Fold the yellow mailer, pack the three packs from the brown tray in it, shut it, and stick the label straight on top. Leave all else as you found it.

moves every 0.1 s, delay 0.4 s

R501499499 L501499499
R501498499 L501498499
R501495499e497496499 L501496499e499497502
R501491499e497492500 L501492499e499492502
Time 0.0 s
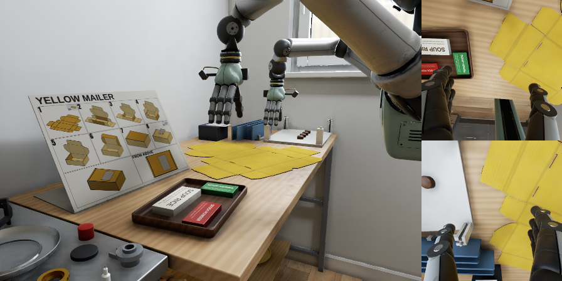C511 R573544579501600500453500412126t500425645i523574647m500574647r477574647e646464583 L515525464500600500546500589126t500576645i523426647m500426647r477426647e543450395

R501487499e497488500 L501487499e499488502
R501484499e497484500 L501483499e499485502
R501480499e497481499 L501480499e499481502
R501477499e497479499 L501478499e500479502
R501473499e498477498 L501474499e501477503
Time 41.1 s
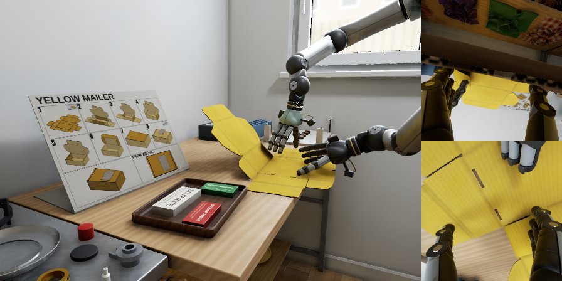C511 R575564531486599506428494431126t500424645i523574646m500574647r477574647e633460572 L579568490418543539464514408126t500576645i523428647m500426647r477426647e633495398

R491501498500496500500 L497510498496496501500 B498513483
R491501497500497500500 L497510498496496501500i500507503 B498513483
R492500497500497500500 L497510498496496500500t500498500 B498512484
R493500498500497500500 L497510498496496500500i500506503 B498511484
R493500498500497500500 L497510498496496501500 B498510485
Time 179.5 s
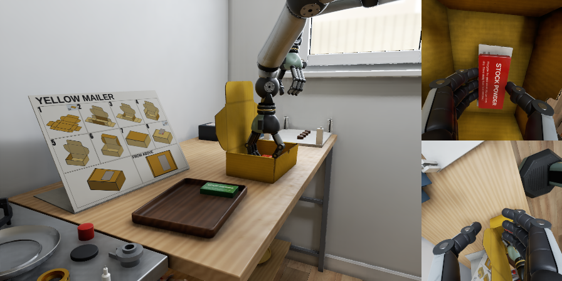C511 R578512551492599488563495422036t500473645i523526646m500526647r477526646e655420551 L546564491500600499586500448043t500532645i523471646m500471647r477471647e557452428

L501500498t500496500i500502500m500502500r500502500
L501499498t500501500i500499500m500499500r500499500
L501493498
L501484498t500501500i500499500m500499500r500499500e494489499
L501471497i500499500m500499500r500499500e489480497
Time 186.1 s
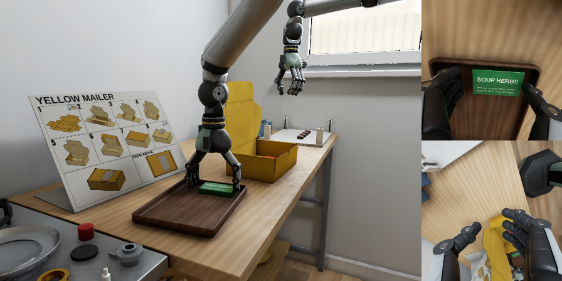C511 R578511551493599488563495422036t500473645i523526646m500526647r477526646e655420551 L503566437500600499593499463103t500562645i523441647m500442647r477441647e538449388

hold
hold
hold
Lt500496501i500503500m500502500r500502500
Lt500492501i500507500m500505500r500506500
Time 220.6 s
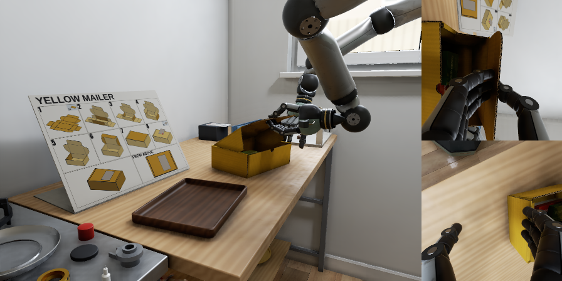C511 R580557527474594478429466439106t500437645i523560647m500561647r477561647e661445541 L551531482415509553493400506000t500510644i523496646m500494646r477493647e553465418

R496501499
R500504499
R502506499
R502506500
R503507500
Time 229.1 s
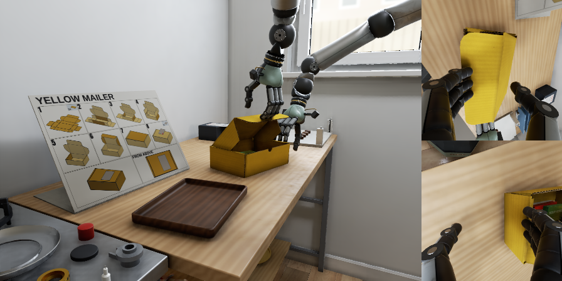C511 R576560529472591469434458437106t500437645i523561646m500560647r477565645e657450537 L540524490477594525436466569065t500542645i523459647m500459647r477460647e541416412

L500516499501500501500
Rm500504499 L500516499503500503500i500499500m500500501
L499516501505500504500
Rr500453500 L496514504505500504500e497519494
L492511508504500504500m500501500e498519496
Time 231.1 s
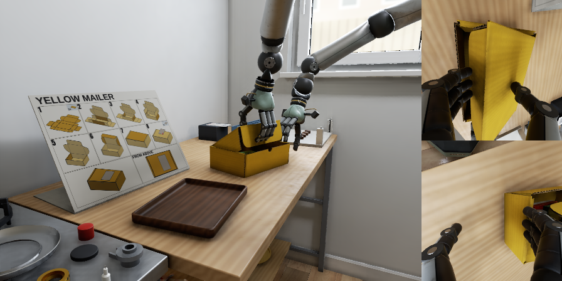C511 R576560529472591469434458437106t500437645i523561646m500561646r477565645e657450537 L536543494483597519434475571066t500542645i523459646m500459646r477459647e544431420

L503510500489500490500r500503500
L504510497489501490500m500503501
L506511496491500491500t500499500i500503500
L506512495492500492500i500502500m500503500r500502500
Rr500454501 L502510497491500492500t500493500i500502500r500502500
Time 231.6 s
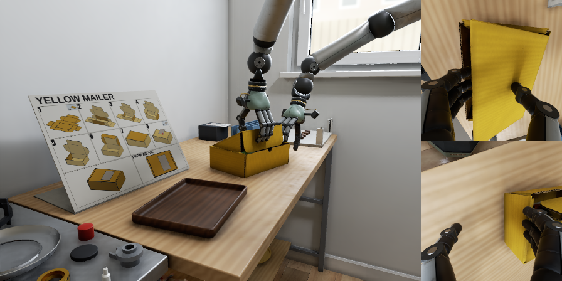C511 R576560529472591469434458437106t500437645i523561646m500561646r477565645e657450537 L537545494497600502432497574067t500543645i523458647m500458646r477458647e551434431

L497506500491500492500t500497500i500499500m500499500r500499500e544526539
L498499505493500494500m500498500e543522533
Rm500504500 L501497505e526514518
Rr500453501 Le510506506
Rr500452500 Lt500501500
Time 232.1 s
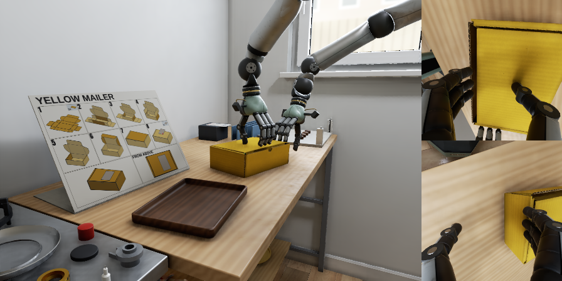C511 R576560529472591469434458437106t500437645i523561646m500561646r477565645e657450537 L538550493512599487433517572063t500542645i523460647m500461647r477460647e564443445

hold
Rm500503499
hold
hold
Rr500451500 L499500500
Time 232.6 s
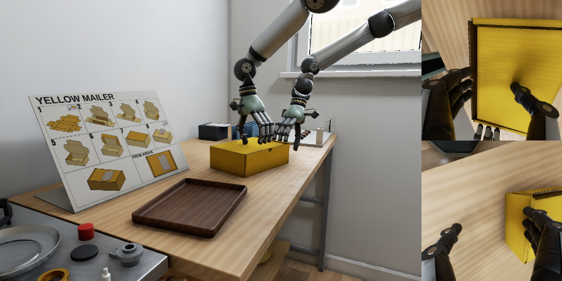C511 R576560529472591469434458437107t500437645i523561646m500561647r477566645e657450537 L538549494514598484434521572065t500542645i523459647m500459647r477459647e570446449

Rm500503499
L498501499
Rm500502499
hold
Rm500502500
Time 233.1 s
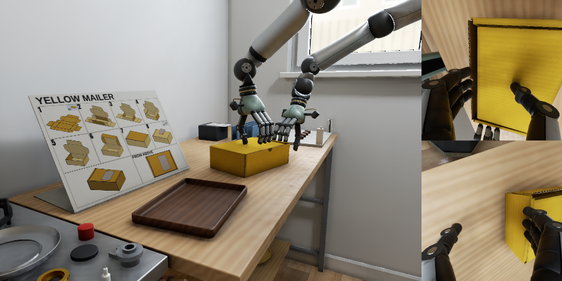C511 R576560529472591469434458437106t500437645i523561646m500561647r477566645e657450537 L538549494514598484434521572065t500542645i523459647m500459647r477459647e571446449

hold
L500502499
L500504499
Rm500502500
L500504499
L500504499500500499500
L501505498t500503501
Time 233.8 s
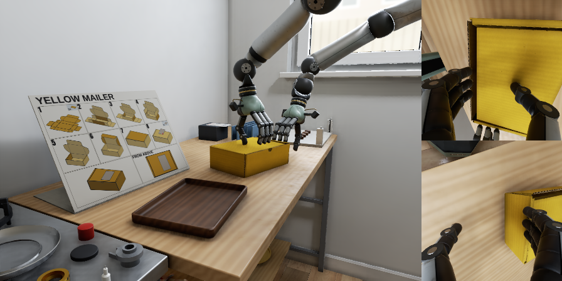C511 R576560529472591469434458437106t500437645i523561646m500561647r477566645e657450537 L538549494514598484434521572065t500541645i523459647m500459647r477459647e571447449

Lt500504501
Lt500505501
Rm500502499 Lt500506501
hold
Lt500507501
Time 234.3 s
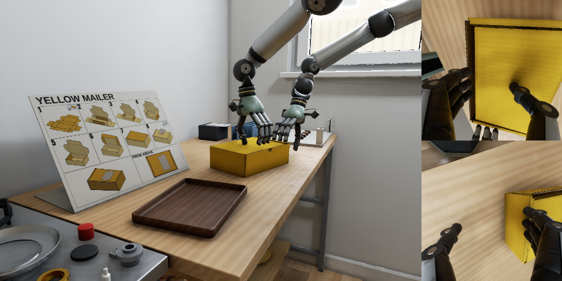C511 R576560529472591469434458438106t500437645i523561646m500561647r477566645e657450536 L537550495513598485434520572063t500540644i523459647m500459647r477459647e571447449

Rm500501500
R508515499t500501500i500498500m500498500r500471503 L501504497499500499500t500501501i500502500m500502500r500502500
R510500498506500490500t500504499i500494500m500494500r500484502e489488495 L501495496501497500500t500496501i500505500m500505500r500505500
R512481496509499491500t500508500i500491500m500491500r500486502e496473505 L502485495502494501500t500492500i500509500m500509500r500509500
R511468492513497496500t500510500i500489500m500489500r500491500e502467511 L503479493505491504500t500490500i500511500m500511500r500511500
R514463488518494500500t500508500i500489500m500489500r500494499e507464511 L506478492508487506500t500495500i500505500m500505500r500505500e456482453
R520467484521491501500t500507500i500489500m500488500r500492500 L506478492510484508500t500495500i500505500m500505500r500505500
R524467482521488500500t500507500i500494500m500494500r500495500 L506480493511481509500t500497499i500502499m500502499r500502499
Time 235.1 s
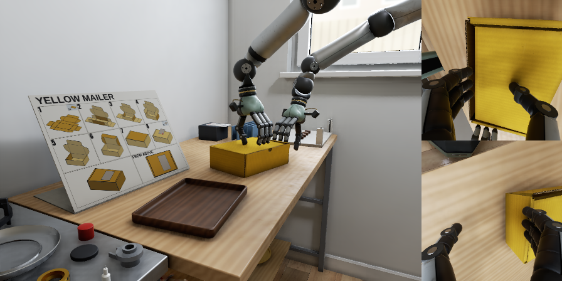C511 R578559529476593472432464436101t500439645i523557646m500558646r477553647e657445539 L537548495513598487431518570059t500539645i523462647m500462647r477462647e564442445

R530469481520485496500t500508500i500495500m500495500r500495500 L506481496513480509500t500499500i500501500m500501500r500501500e477500459
R535470479518482492500t500508500r500496500 L504482498513479509500t500499500i500501500m500501500r500501500e483503463
R533476480515483491500t500503500i500496500m500495500r500496500 L503483498513479509500t500495499i500502500m500503500r500503500
R520486488509490494500t500497500i500499500m500499500r500499500 L505481497513479510500t500499500i500502500m500502500r500501500
R507497496t500499500 L505483497511482508500m500501500
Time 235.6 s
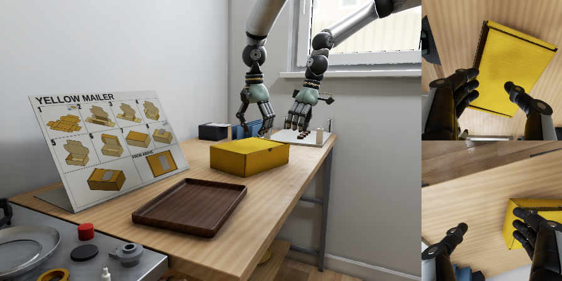C511 R588540522478598502444489418076t500450645i523543646m500543646r477544647e661425543 L538537493499600507412496548042t500530645i523471646m500471647r477471646e543435418

Rt500504500 L504490499507490504500
Rt500512499i500495500m500495500r500494500 L502498500502497501500
R501500500t500500499i500501500m500501500r500499500
Rt500500499i500501500m500501500r500501500
Rt500498500
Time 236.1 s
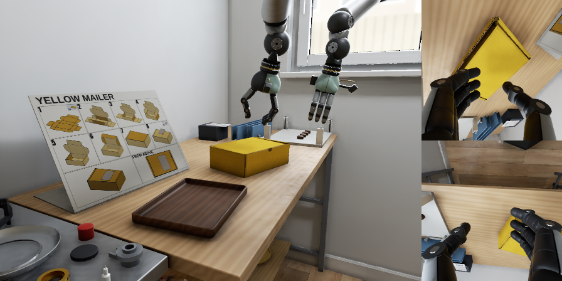C511 R598532516486598516461510408070t500453645i523540646m500541646r477541647e657418540 L539527492478594525404475511038t500528645i523472647m500472647r477472647e539435406

hold
L503499499
L503499499
hold
hold
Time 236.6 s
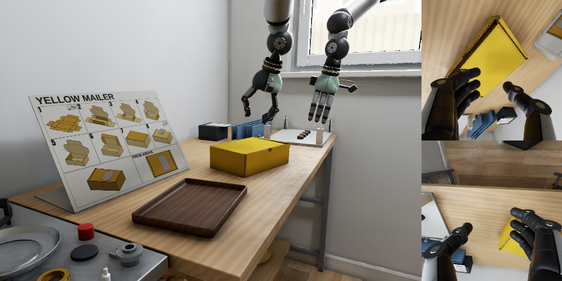C511 R598532517486598516461509408066t500457645i523540646m500540646r477541647e657418540 L539527492478594525404474510039t500529645i523472646m500472647r477472647e539435406

B501500500
B507497499
B517492498
B527487498
B535484497
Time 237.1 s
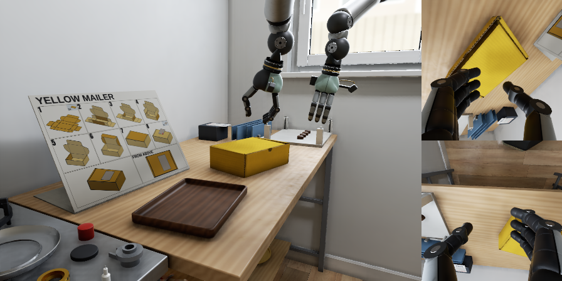C511 R598532517486598516461509408066t500457645i523540646m500541646r477541647e657418541 L540527492478594525404474510039t500529645i523472646m500472647r477472647e539435406

B541481495
B543480495
B542480496
L503497496500500501500 B537483497
B528487497
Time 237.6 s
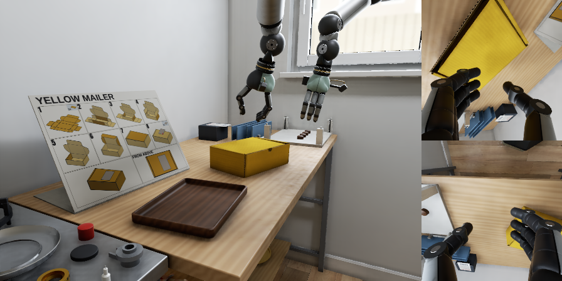C511 R593532533486598516460509409066t500457645i523540646m500541646r477541647e653418556 L534528509478594526404475511039t500529645i523472646m500472647r477472647e533435424

B519491498
hold
hold
hold
hold
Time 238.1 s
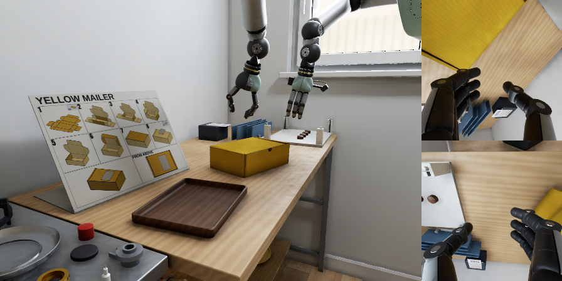C511 R588532554486598516459509409066t500457645i523540646m500541646r477541647e647418575 L528528530478594525404474513039t500529645i523472646m500472647r477472647e525435443

hold
hold
hold
hold
hold
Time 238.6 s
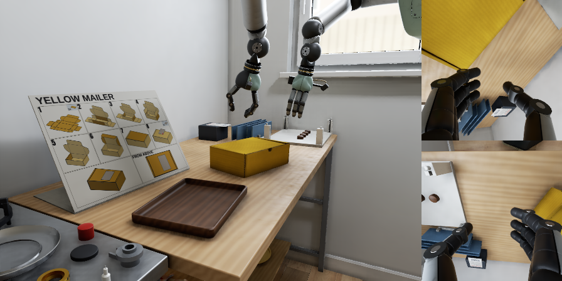C511 R588532552486598516459510409066t500457645i523540646m500541646r477541647e647418575 L528527529478594526404474512039t500529645i523472647m500472647r477472647e526435444

hold
hold
hold
Re500502500 L501499500e500502502
R501499500 Le500504501
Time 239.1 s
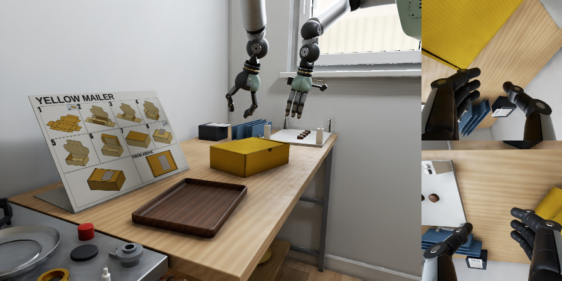C511 R588532553486598516459509409066t500457645i523540646m500541646r477541647e647418575 L528527529478594526404474512039t500529645i523472646m500472647r477472647e525435444

Re502504500 Le500506501
hold
Re502506500 Le500507501
Re503507500 Le500509501
R502499499e504509500 Le500511501
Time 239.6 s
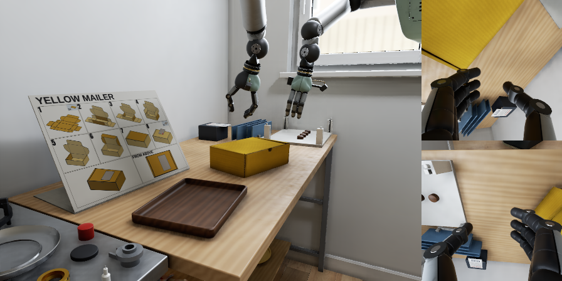C511 R588532553486598516459509409066t500457645i523540646m500541646r477541647e648419575 L528527529478594526404474512039t500529645i523472646m500472647r477472647e525436443

Re504507500 Le500510501
Re503508500 L501498500e500510501
R501499499e503507499 Le500508501
Re503508499 Le500509501
Re504509499 Le500510501
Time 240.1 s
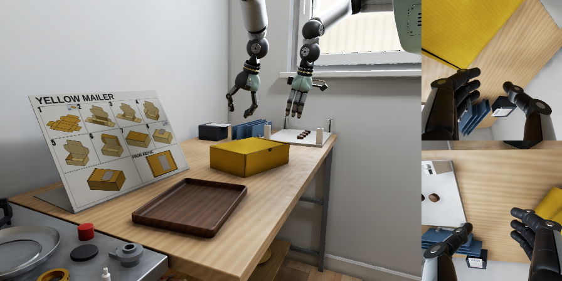C511 R588532553486598516459509409066t500457645i523540646m500541646r477541647e650422576 L528527529478594526404474512039t500529645i523472646m500472647r477472647e525441443

R501499500e504509499 Le501510501
Re504509499 Le501511501
Re503508498 Le501510501
Re503509498 Le501510501
R501500499e504510498 Le501510501
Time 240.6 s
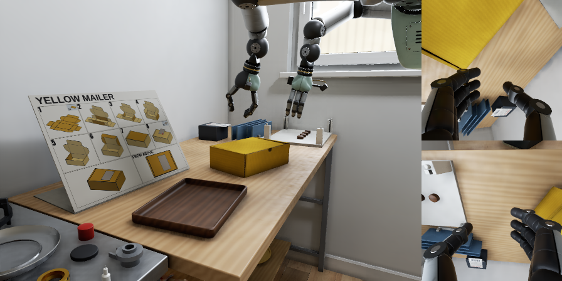C511 R588532553486598516459509409066t500457645i523540646m500541646r477541647e653426575 L528527530478594526404474512039t500529645i523472646m500472647r477472647e525445442

Re503509498 Le501509501
Re502507498 L501500499e501507502
Le501505502
hold
hold
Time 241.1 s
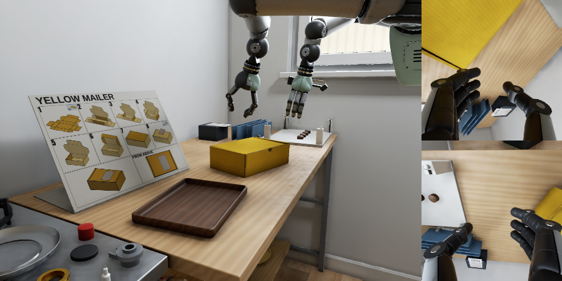C511 R588532553486598516459509409066t500457645i523540646m500541646r477541647e655430575 L528527529478594526404474512039t500529645i523472647m500472647r477472647e525450442

hold
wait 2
L500502516508489492500t500498500i500502500m500502500r500502500e501500502
L498505532516477484500t500495500i500505500m500505500r500505500e499509499
L497505538519473481500m500505500
L497505538519473481500t500496500i500505500m500505500r500505500
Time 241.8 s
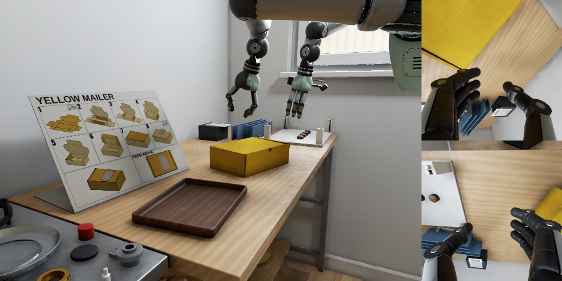C511 R588532553486598516459509409066t500457645i523540646m500541646r477541647e656431574 L528527529478594525404474512039t500529645i523472646m500472647r477472647e525451442

L497505537519474481500t500497500i500502500m500502500r500502500
L498505537519474482500t500499500m500501500
L498506538520473482500t500498500i500501500m500502500r500501500
L498506539520472481500t500499500m500501500
L498506538520473481500
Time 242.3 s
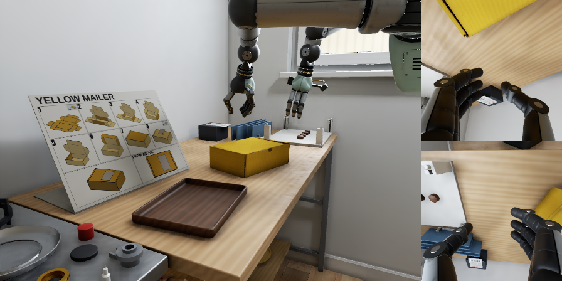C511 R588532553486598516459509409066t500457645i523540646m500541646r477541647e656431574 L527530547491589545405506469029t500524645i523478646m500478647r477477647e524461442

R501500500 L499506539520473481500
L499506538520473481500
L499506539520473481500
L500506539520473482500
L501505539519473482500
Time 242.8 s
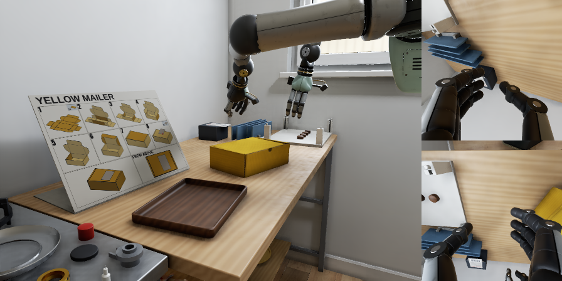C511 R588532553486598516459509409066t500457645i523540646m500541646r477541647e656431574 L525533569490572569440551438026t500522645i523479646m500479647r477479647e527478444

L501505539519472481500
L500505536518474483500
L501503521512484490500
hold
hold
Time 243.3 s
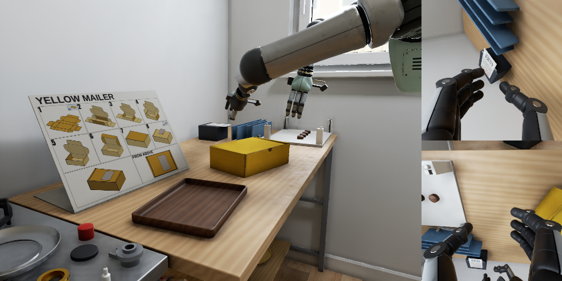C511 R588532553486598516459509409066t500457645i523540646m500541646r477541647e656431574 L524536591474551582497584446026t500522645i523479646m500479647r477479647e538496456

hold
L500500499
hold
L500505502
L499513505
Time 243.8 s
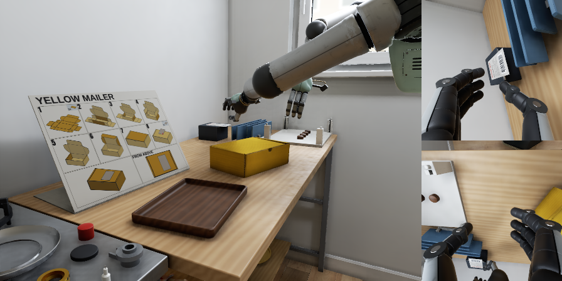C511 R588532553486598516459509409066t500457645i523540646m500541646r477541647e656431574 L524537598464544582518590460026t500522645i523479646m500479647r477479647e543500461

L498520507500499500500e511502514
L497522508
L497520508
L498516505
L498512504
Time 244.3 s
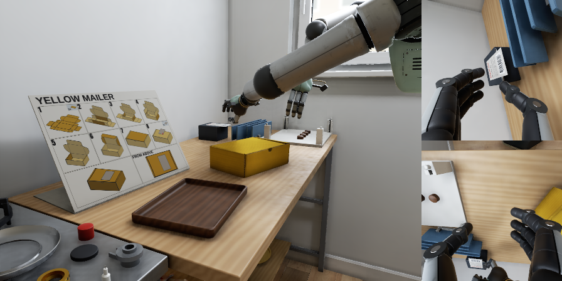C511 R588532553486598516459509409066t500457645i523540646m500541646r477541647e656431574 L523541600464544582518590460026t500522645i523479646m500479647r477479647e545501464

L498511505
L497508507
L496506509
L495503510
L495502511
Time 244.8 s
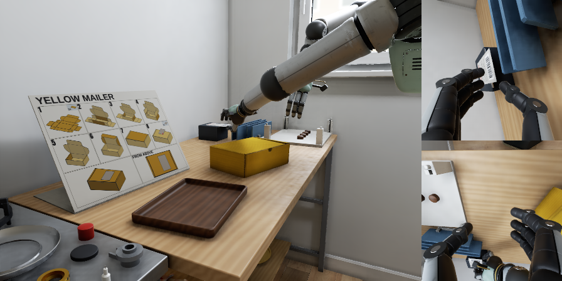C511 R588532553486598516459509409066t500457645i523540646m500541646r477541647e656431574 L521551605463544582518590460026t500522645i523479646m500479647r477479647e552503470

L497501508
hold
L500498498
hold
hold
